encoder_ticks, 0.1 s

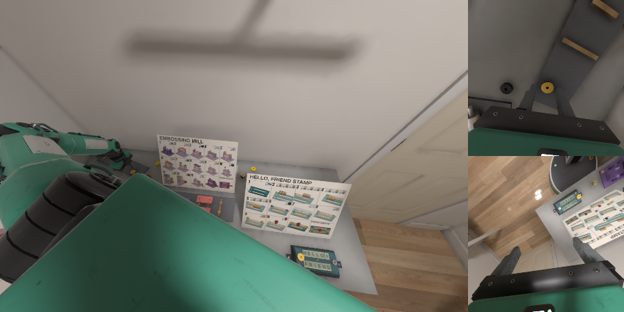R joints 47 77 -24 126 -83 114 -134, 406 -410 495, 0 0 -100, 0 100 0, 110. L joints 16 81 -72 55 122 -41 -112, 271 823 44, -1 -1 -100, 94 35 -1, 40. Torso joints 842. Base. Head 29 52. Camera 119 38 827, 54 30 -78, 48 -88 0
2587,2924,1771,3486,1106,3348,520,110,2227,2971,1232,2677,3433,1580,775,40,842,0,0,2048,2374,2635

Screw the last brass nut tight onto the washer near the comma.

2587,2924,1771,3486,1106,3348,520,110,2227,2966,1233,2671,3434,1579,772,36,842,0,0,2048,2374,2635
